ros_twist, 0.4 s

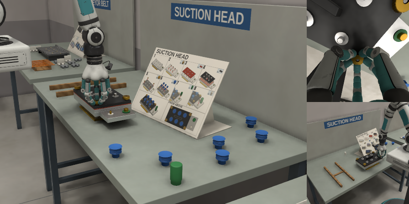R 413 -43 97, 0 0 -100, -43 -90 0, 23, tips 0 -19 145, 17 -6 146, 13 14 146, -13 15 146, -19 -7 146. Base. Camera -116 -1279 526, 51 80 -31, 84 -54 0

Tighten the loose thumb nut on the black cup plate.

twist: {linear: {x: 0.000, y: 0.001, z: 0.002}, angular: {x: 0.00, y: 0.00, z: 0.00}}
gripper: {position: 0.026}
thumb: {thumb_x: -0.003, thumb_y: -0.059, thumb_z: 0.033}
index: {index_x: 0.068, index_y: -0.043, index_z: 0.053}
middle: {middle_x: 0.075, middle_y: 0.047, middle_z: 0.054}
ring: {ring_x: -0.049, ring_y: 0.069, ring_z: 0.055}
little: {little_x: -0.085, little_y: 0.004, little_z: 0.052}
cmd_vel: {linear: {x: 0.000, y: 0.000}, angular: {z: 0.000}}
